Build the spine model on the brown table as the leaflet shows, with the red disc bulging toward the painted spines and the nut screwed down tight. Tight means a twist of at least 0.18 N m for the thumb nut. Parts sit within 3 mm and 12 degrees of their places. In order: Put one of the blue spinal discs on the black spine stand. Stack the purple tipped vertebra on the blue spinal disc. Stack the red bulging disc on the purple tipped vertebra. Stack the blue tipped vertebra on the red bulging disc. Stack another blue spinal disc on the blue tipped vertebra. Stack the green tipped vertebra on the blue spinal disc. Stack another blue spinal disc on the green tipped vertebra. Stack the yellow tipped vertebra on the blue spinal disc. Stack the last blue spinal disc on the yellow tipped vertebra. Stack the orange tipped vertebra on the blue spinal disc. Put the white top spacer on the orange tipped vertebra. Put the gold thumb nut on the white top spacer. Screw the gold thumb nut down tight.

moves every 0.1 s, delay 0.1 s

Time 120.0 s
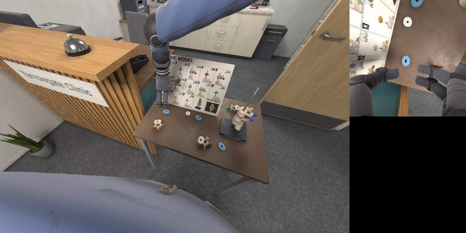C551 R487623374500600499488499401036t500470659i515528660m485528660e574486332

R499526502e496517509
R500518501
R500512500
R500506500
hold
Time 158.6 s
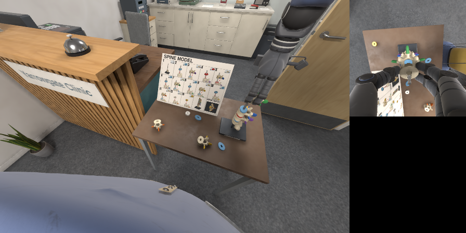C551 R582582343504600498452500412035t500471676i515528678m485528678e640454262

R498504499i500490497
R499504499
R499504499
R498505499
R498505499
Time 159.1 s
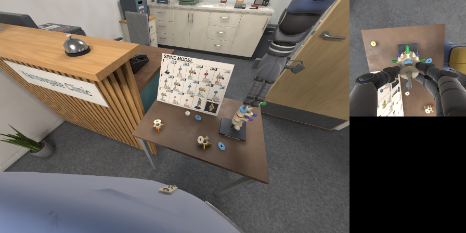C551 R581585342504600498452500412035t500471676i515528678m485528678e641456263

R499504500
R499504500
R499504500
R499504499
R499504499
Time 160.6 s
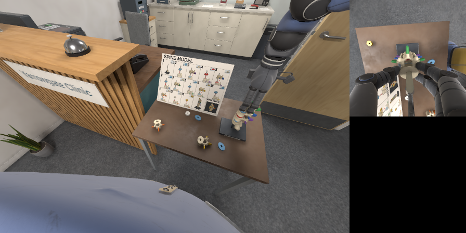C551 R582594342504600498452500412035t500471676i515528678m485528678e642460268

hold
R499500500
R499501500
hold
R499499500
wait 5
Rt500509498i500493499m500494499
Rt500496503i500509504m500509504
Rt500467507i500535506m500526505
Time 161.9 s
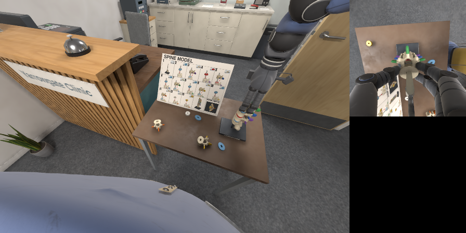C551 R582594343504600498452500412035t500471677i515528678m485529678e642460268

Rt500447503i500546504m500545503
Rt500447496i500548497m500546499
Rt500470494i500531494m500536495
R498498499t500486496i500518495m500520495
hold
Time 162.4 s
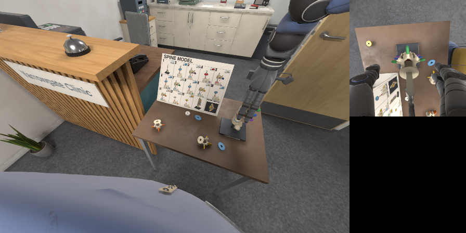C551 R582594342504600498452500412150t500412678i515585680m485584680e642460268

Rt500496499
R499497500t500506499i500493499m500494499
R499493500t500512499i500489499m500489499
R498487499i500489499m500489499
R498481499500501500500t500509499i500489499m500489499
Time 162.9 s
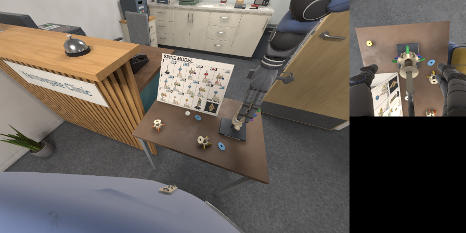C551 R581592342504600498452500412140t500418677i515580678m485580678e642459267

R499476499t500507500i500488500m500488500
R499471499500501500500t500507500i500487500m500488500e498489485
R498468499500502501500t500506500i500487500m500487500e496488484
R496468499500503501500t500507500i500487500m500488500
R493469500500503500500t500508500i500487500m500487500
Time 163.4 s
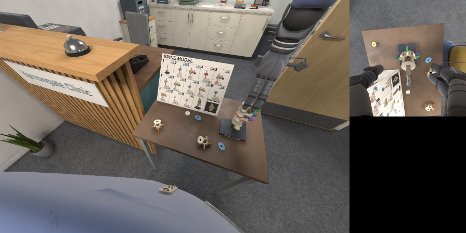C551 R581576342502600499449500414107t500430677i515560678m485560678e640453258

R488472500500504500500t500509500i500487500m500487500
R482474500501505501500t500509500i500488496m500488497
R478476500501506501500t500510500i500488490m500488491e492492496
R476479501500506501500t500510500i500486483m500487483e490492500
R473482503500506501500t500510500i500489487m500488486e490494505
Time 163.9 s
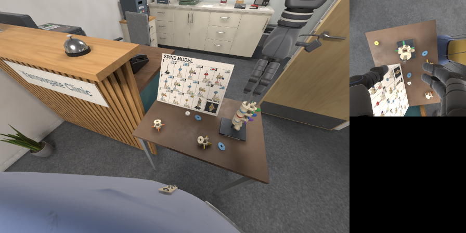C551 R572563343501600500441500419071t500444677i515538668m485539668e635447256

R472488505500507501500t500511495i500490492m500489491e491497510
R470497505500509501500t500512490i500497498m500497498e490500516
R470506506500509501500t500512485i500496499m500496499e491503520
R472511507500508500500t500513487i500498500m500498500
R474515507500508500500t500510492
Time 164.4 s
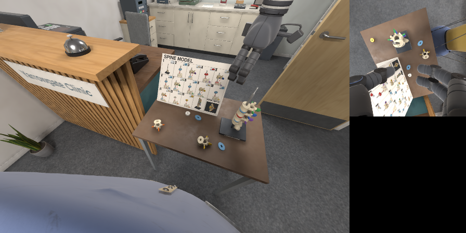C551 R557563346500600500429500429042t500464662i515529660m485529660e628447265

R474517506501507501500t500503501i500498500
R476518506501507501500t500501502i500494498m500494498
R478519506500507500500t500498499i500500501m500499500e491509524
R479521507500507500500t500503497i500501500m500501500e491510524
R479522507500507500500i500503501e493512524
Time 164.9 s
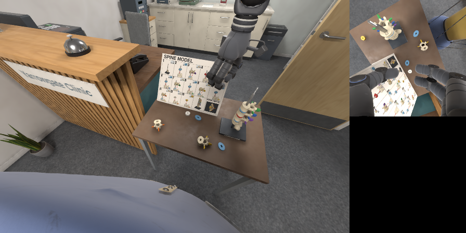C551 R545574350500600500420500440036t500468660i515527660m485527660e622451279

R481523507501506500500e494514525
R483525507501506500500e495515525
R486527507500506501500e496517524
R489528507500506501500e497518523
R492529506501506500500e498519522
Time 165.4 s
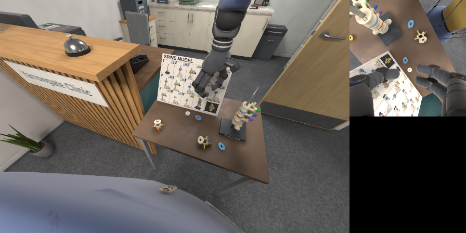C551 R537587354500600499414500449035t500470659i515528660m485528660e618459293

R494530505501505500500e499519521
R496530505501505500500e501520519
R498529505501505500500e502520518
R499529504500504500500e501520517
R499530504500503500500e501520517
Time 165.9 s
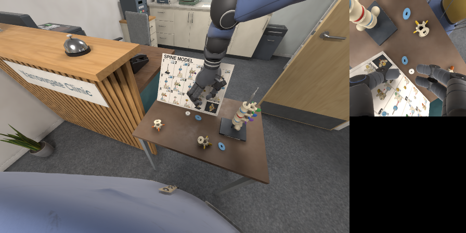C551 R536604357500600500409500458035t500471659i515528660m485528660e617469303

R499530504501503500500e501521517
R499530504501502500500e501521516
R499530504e500522516
R499529505e499522516
R499527505e499520515
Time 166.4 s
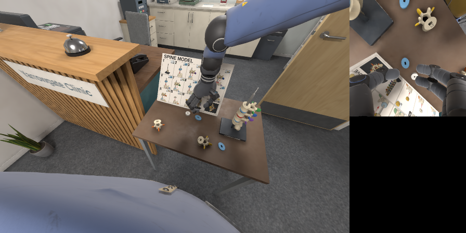C551 R536621360500600500408500461035t500471659i515528660m485528660e616480312

R499523505e500518512
R500518503e501515509
R500512502e501511506
R500507501e501507504
R499504500e501506503
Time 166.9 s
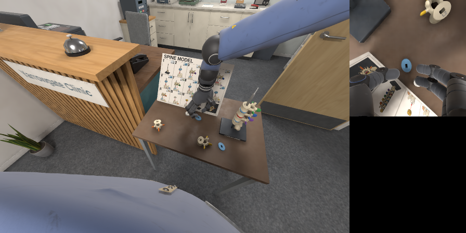C551 R536632362500600500408500461035t500471659i515528660m485528660e616486317

Re501502501
R498500500500501500500
hold
hold
hold
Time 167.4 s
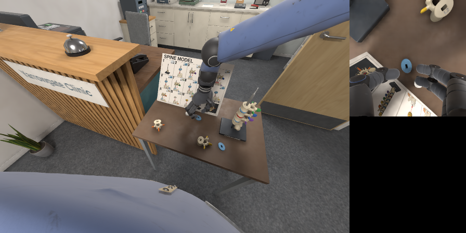C551 R536633362500600500408500462035t500471659i515528660m485528660e616487317

R500503499
R500509500
R499515501500501500500
R499519501500502500500
R499517501
R499511501501501500500
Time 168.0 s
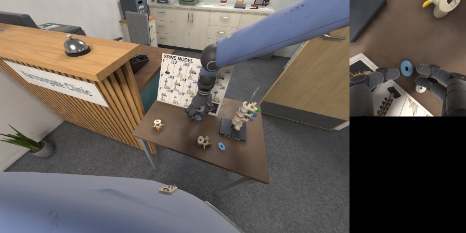C551 R536640362500600500407500463035t500471659i515528660m485528660e616493320

R499505500
hold
hold
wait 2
R499500500
hold
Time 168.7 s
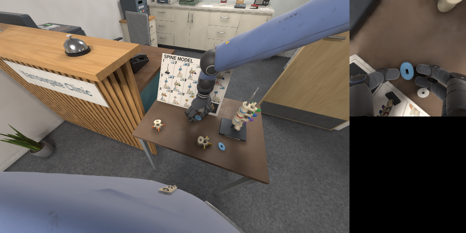C551 R536643363500600500407500464035t500471659i515528660m485528660e616494321

R499500499
R499500499
hold
R499500500
hold
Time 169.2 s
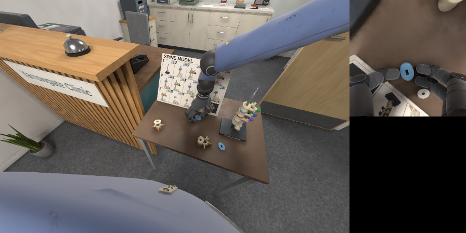C551 R536643363500600500407500464035t500471659i515528660m485528660e616495321

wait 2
Rt500505500i500495500m500495500
hold
Rt500505500i500495500
Ri500495500m500496500
Rt500498500i500499500m500500501
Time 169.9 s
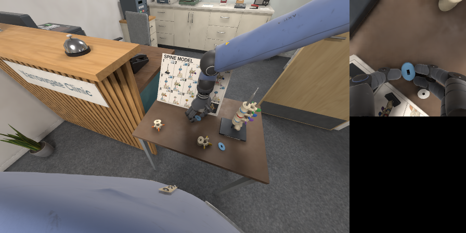C551 R536643363500600500407500464026t500475659i515523661m485523660e616495321

R499500499t500499499i500499499m500499500
Rt500501498i500498498m500499499
R499500500i500499499
R499500500t500503499i500498499m500497499
Ri500498500
hold
R499500499
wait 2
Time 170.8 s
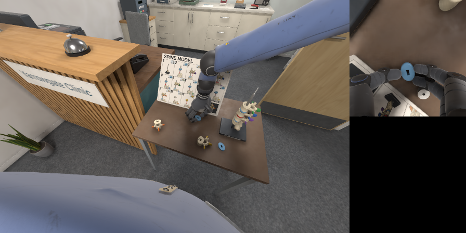C551 R536643363500600500407500464025t500475658i515522660m485522660e616495321

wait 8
R499499500
R499497500
R499495500
R499493500
R499492500
R499491499
R499490499
